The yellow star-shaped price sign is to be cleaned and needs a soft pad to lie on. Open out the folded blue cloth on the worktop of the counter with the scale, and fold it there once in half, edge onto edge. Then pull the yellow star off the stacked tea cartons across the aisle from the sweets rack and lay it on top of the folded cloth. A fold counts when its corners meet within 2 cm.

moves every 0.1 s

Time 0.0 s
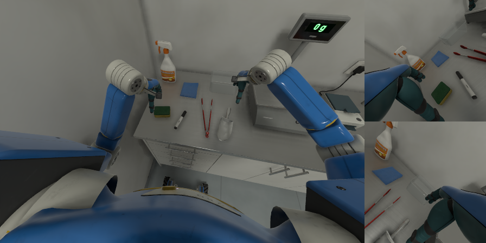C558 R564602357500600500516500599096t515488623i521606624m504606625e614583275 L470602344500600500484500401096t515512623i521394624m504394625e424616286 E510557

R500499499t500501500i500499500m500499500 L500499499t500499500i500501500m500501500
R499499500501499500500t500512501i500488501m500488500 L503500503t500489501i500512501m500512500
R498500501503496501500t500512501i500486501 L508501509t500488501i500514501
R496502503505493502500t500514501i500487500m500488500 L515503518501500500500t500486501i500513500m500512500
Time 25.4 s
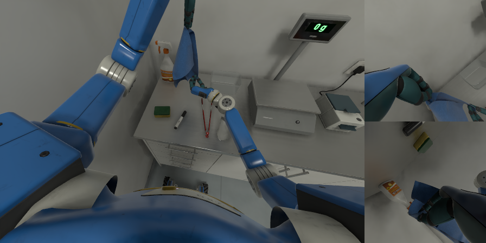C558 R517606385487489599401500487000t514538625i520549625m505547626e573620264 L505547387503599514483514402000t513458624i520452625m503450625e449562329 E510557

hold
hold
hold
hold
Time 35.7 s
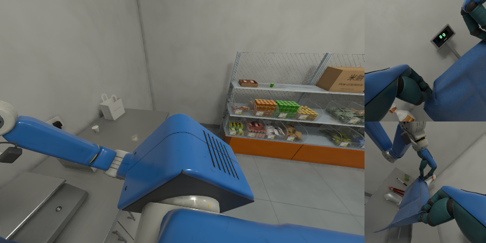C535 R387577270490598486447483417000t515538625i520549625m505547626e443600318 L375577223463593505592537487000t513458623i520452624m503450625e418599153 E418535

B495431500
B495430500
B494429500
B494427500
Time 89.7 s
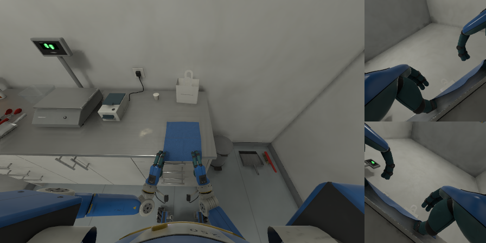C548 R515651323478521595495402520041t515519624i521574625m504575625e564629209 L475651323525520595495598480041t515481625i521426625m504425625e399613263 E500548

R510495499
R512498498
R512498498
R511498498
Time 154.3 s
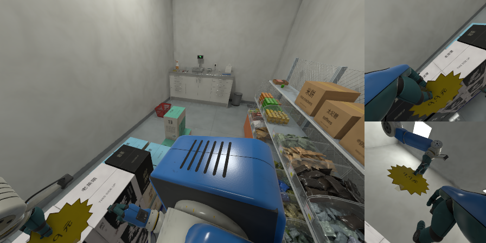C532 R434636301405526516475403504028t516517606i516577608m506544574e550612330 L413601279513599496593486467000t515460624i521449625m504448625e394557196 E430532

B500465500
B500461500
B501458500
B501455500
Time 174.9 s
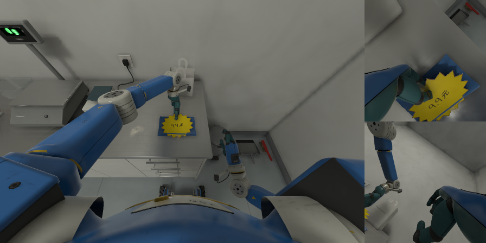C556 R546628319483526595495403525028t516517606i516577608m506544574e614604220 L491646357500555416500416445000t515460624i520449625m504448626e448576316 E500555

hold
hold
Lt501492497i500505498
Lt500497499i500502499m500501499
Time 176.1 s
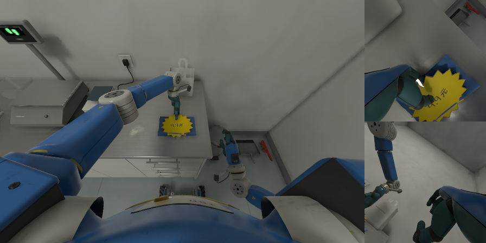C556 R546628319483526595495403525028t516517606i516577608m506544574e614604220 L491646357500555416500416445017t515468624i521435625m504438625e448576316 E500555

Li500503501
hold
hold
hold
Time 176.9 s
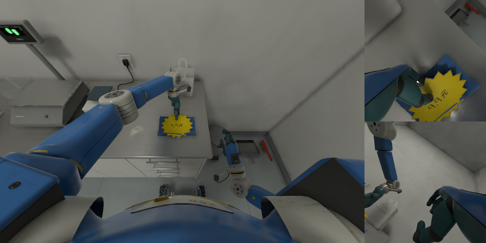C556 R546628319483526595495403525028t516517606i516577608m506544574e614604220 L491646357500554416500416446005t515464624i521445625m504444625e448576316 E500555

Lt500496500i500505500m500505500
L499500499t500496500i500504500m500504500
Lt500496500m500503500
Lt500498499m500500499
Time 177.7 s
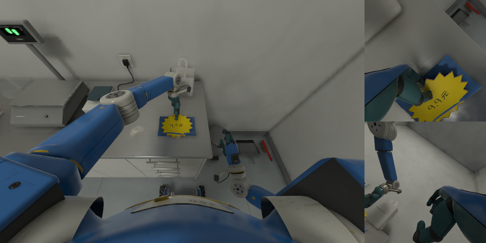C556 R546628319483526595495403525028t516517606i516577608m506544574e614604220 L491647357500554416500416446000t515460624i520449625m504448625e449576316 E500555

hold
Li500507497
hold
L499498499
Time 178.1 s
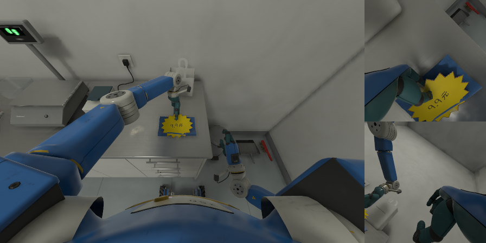C556 R546628319483526595495403525028t516517606i516577608m506544574e614604220 L491647357500554416500416446000t515461624i521450625m504448625e449576316 E500555

L499496502502500500500
L499493505503500500500
L499491506504500500500
L499491506504500500500
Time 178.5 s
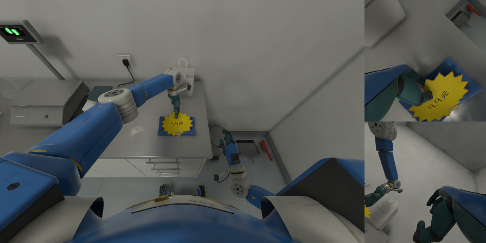C556 R546628319483526595495403525028t516517606i516577608m506544574e614604220 L491645360500558419500419442000t515461624i521450625m504448625e448575316 E500555

L499491506504500500500
L499491507504500500500
L499490507505500500500
L499488507505500500500
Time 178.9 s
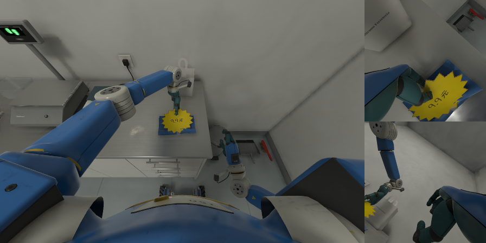C556 R546628319483526595495403525028t516517606i516577608m506544574e614604220 L491641363500563422500422437000t515461624i521450625m504448625e447573317 E500555

L499487506505500500500e493490503
L499487506505500499500
L499487506505500499500
L498489506504500500500
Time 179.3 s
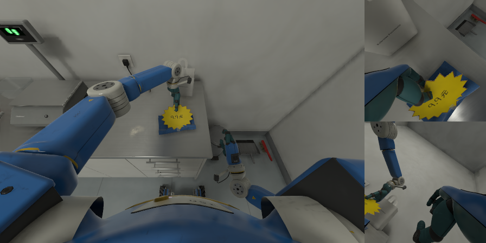C556 R546628319483526595495403525028t516517606i516577608m506544574e614604220 L491636367500569427500427431000t515461624i521450625m504448625e443569318 E500555

L499493503
L499497500501500500500
hold
hold
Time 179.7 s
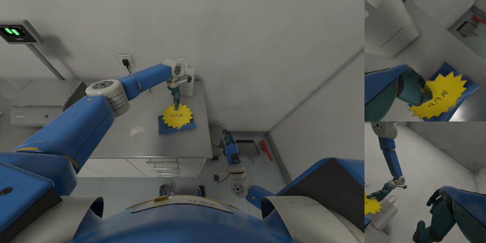C556 R546628319483526595495403525028t516517606i516577608m506544574e614604220 L491636368500570428500428430000t515461624i521450625m504448625e442568318 E500555

hold
Rt506502502i500504502m500500501
Rt529517504i500520507m499501517
Rt547537496i502544504m497533547
Rt546555481i506556490m498587540
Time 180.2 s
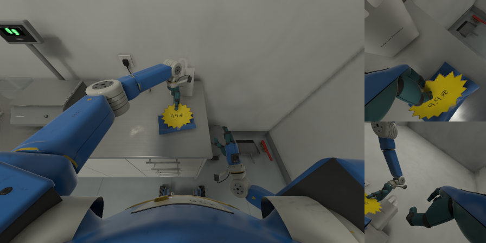C556 R546628319483526595495403525029t555540609i516610615m504558612e614604220 L491636368500569428500428431000t515461624i521450625m504448625e442568318 E500555

Rt522562468i508539487m499604507
Rt494554469i509519488m501575479
Rt486532481i506508492m501522487
Rt489512493i501500500m500502498
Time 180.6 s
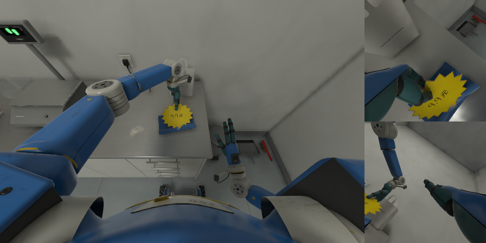C556 R546628319483526595495403525028t562601574i526641599m504647608e614604220 L491636368500569428500428431000t515461624i521450625m504448625e442568318 E500555

Rt495493507i494476519m499478514
Rt492477514i490442529m500427512
Rt482464512i492424522m502403477
Rt470456500i498433506m502428456
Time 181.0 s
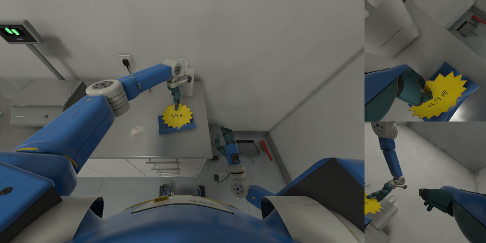C556 R546628319483526595495403525000t546575588i516575629m504557606e614604220 L491636368500569428500428431000t515461624i521450625m504448625e443568318 E500555

Rt473465494i501460496m502470457
Rt482477496i501483496
Rt492492497i501494498m500498493
Rt498498499
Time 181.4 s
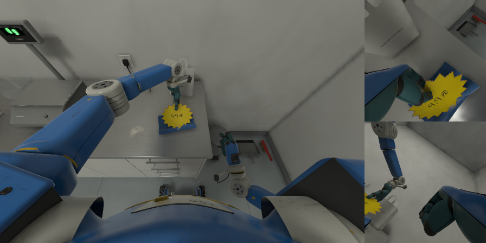C556 R546628319483526595495403525000t524547582i517548624m506543575e614604220 L491636368500569428500428431000t515461624i521450625m504448625e442568318 E500555

R496499501498500499500t497497498i500497499
R493500505495499498500
R488501510490498498500
R483502514486497497500
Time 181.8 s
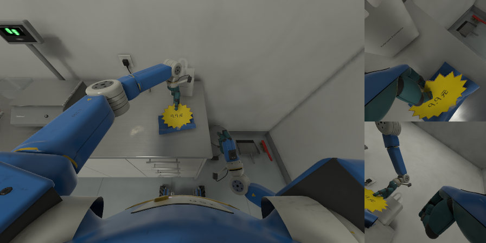C556 R543629323482536591492407535000t521544581i518546623m506543575e613604221 L491636368500569428500428431000t515461624i521450625m504448625e442568318 E500555

R479502516483496495500
R479502517482496495500
R478502518482496495500
R478501518483496496500e496509526
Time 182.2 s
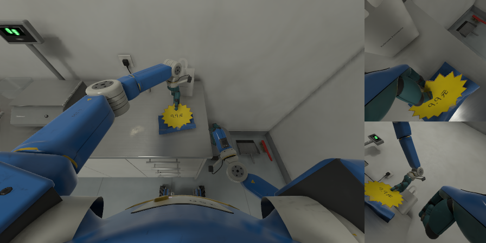C555 R534632330481559578484420557000t521544581i518546623m506543575e610609223 L491636368500570428500428430000t515461624i521450625m504448625e443568318 E500555

R478501518483496496500e504501543
R478503519482496495500e508495555
R478504519481496495500
R479506518481496495500
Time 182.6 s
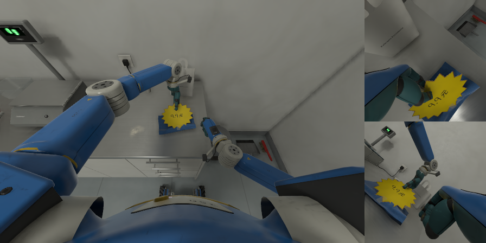C556 R525634338481578559475438574000t521544581i518546623m506543575e611608244 L491636367500569428500428431000t515461624i521450625m504448625e443568318 E500555

R481507515484496496500
R483509513489497497500
R486514510494499498500
R488518509
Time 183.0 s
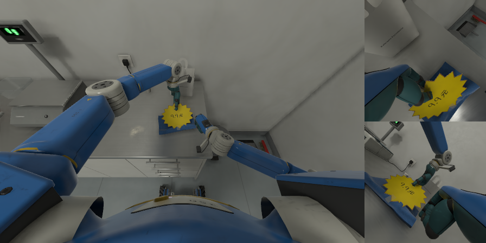C556 R518640343483587547470450581000t521544581i518546623m506543575e608607259 L491636367500569428500428431000t515461624i521450625m504448625e443568318 E500555

R491519506
R494516502
R497514499
R499513497e497503498
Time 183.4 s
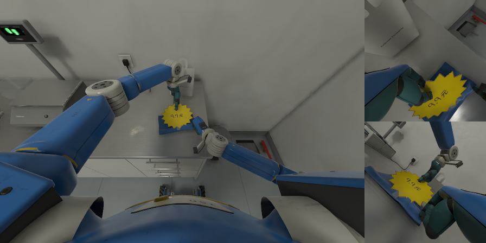C556 R516648344483587547470450581000t521544581i518546623m506543575e604611259 L491636367500569428500428431000t515461624i521450625m504448625e442568318 E500555

R500512497
R500511497
R499508497
R499503498
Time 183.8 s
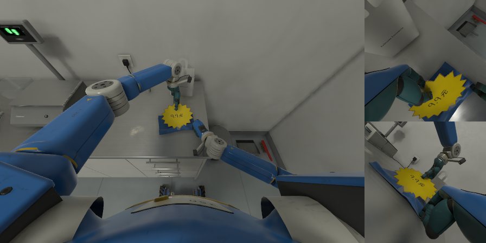C556 R516652344483587547470450581000t521544581i518546623m506543575e603612257 L491636367500569428500428431000t515461624i521450625m504448625e442568318 E500555

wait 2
R499500499
Ri500500501
R499501499 L497498500
Ri500503501 L495497501
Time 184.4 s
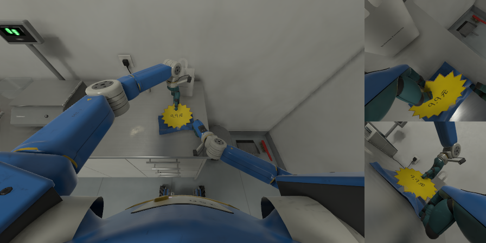C556 R516652344483586547470450581000t521544581i518546624m506543575e603613257 L490636368500570428500428430000t515461624i521450625m504448625e442568318 E500555

L493497502
Ri499503501 L493497502
Ri499504501 L493497502
L494497502
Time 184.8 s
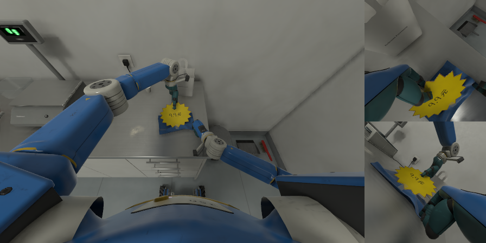C556 R516652344483586547470450581000t521544581i517548624m506543575e603613257 L488635369500570428500428430000t515461624i521450625m504448625e442568318 E500555

L494498502
Ri499504501 L494498501
L496498501
hold
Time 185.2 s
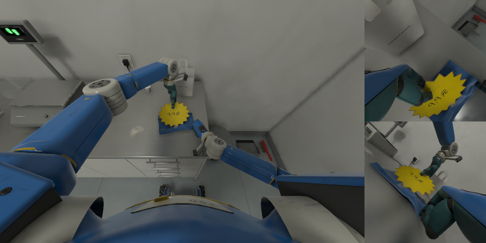C556 R516652344483586547470450581000t521544581i517548624m506543575e603613257 L486635370500569428500428431000t515461624i521450625m504448625e441568319 E500555

Ri499504501
hold
hold
Ri499505501
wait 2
Lt501490497i500505498m500504498
hold
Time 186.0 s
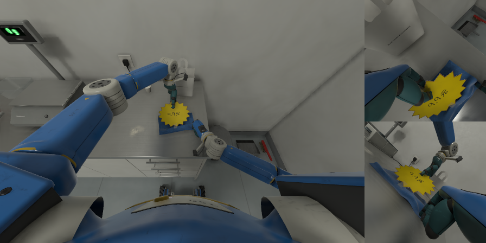C556 R516652344483587547470450581000t521544581i517548625m506543575e603613257 L486635370500570428500428430000t515460624i521450625m504449625e441568319 E500555

hold
hold
hold
Ri499505502
hold
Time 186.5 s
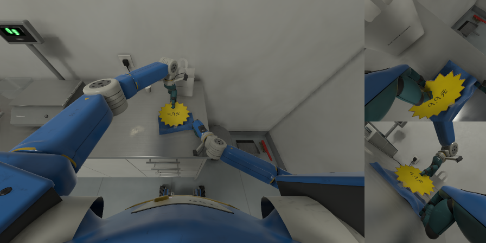C556 R516652344483587547470450581000t521544581i517551625m506543575e603613257 L486635370500570428500428430000t515460624i522449625m504449625e441567319 E500555

Ri499503501
hold
Ri500498500
Ri500497499
Ri500496499
Ri501496499
R500496499i501495499 L499496498
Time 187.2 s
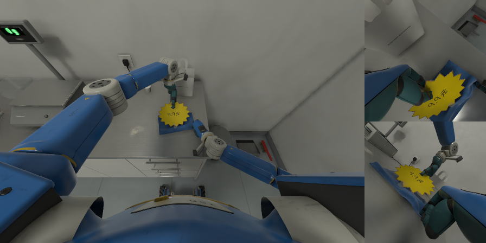C556 R516653344483587547470450581000t521544581i517552626m506543575e603613257 L486635370500569428500428431000t515460624i522449625m504449625e441567318 E500555

R500490498i501495498 L499491498
R498485496i500496499 L500487499
R496483494i499500500 L501485501
R492482489i500500501 L504482502
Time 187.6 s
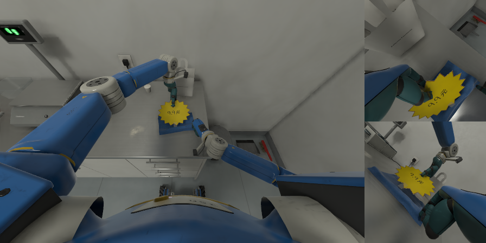C556 R516648342483587547470450581000t521544581i517547624m506543575e604612257 L487630370500570428500428430000t515460624i522449625m504449625e441566319 E500555

R487481484i500501500 L506480503
R485482483 L506481503
R487485485e496503503 L505484502
R492491490i500502501 L503489500
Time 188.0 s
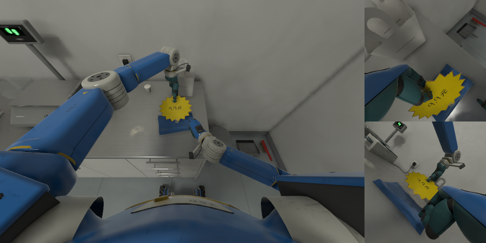C556 R510641336483587547470450581000t521543581i518545624m506543575e602613258 L489623372500570428500428430000t515460624i522449625m504449625e444562320 E500555

R496495496i500502501 L501494500
hold
R499499499 Li499507498
Ri499501500
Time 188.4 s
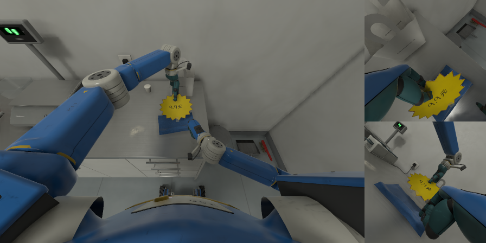C556 R510640335483587547470450581000t521544581i518547624m506543575e602613258 L490622372500569428500428431000t515460624i522449625m504449625e445561320 E500555

R502498497501500501500 L498502495498498500500
R506496494503499501500 L496507491496495500500
R513494490505499502500 L495513486493492499500
R519492487507498503500i500502501 L494517483490489499500
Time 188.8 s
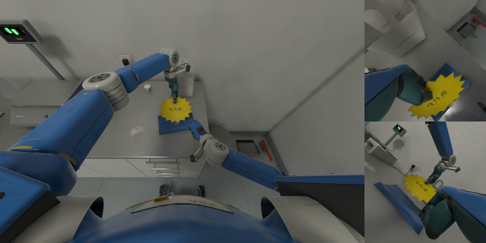C556 R513639333481584550471446579000t521543581i518546624m506543575e605612253 L489625369505565424504424435000t515461624i522450625m504449625e443564319 E500555

R523489484510498504500 L494519483490490499500
R526488481511498504500 L496517486493492499500
R528488480511497504500e519484456 L497515490495495499500
R528488480512497505500e514484453 L498513494
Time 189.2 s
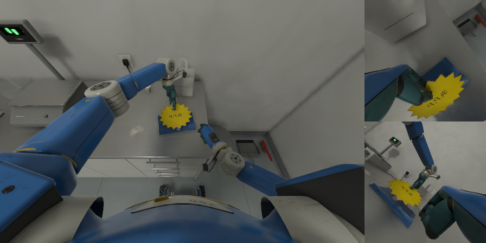C556 R523634327474575561471434569000t521544581i518547624m506543575e614606237 L488633364516556418510417445000t515461624i522450625m504449625e442570318 E500555

R526489481511498505500e506488450 L499513496498500500500
R523490483510498504500e498492452 L500513497499500500500
R518491487508498503500 L500512497
R513494490506499502500 L499512497499500500500
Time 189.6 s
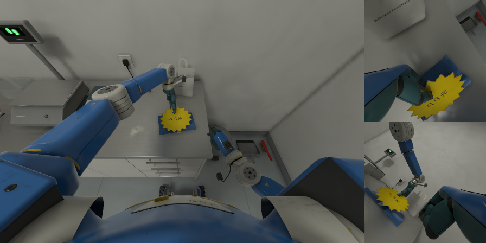C556 R533629320467564570474423558000t521544581i518547624m506543575e615601217 L488639363516554417511416447000t515461624i522450625m504449625e445572317 E500555

R507497494 L498508498
L498503499
R499499500501500500500 L499500499
hold
